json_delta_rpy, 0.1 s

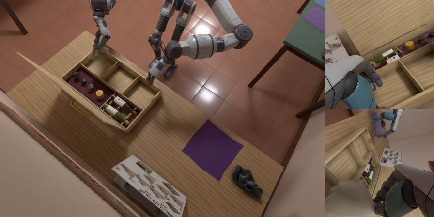R 791 -63 1083, 69 -13 -71, 19 98 0, 0, tips 19 49 154, 30 66 156, 6 59 153. L 708 334 994, 0 -14 -99, -100 1 0, 50, tips 21 -23 153, 30 -93 154, 6 -93 155. Base. Camera 1331 745 2197, -37 -18 -91, -59 80 8

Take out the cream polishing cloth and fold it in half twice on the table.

{"right": {"position": {"x": 0.0, "y": 3.5, "z": 0.2}}, "base": {"forward": 0.0, "left": -3.9, "turn_left": 0.0}}
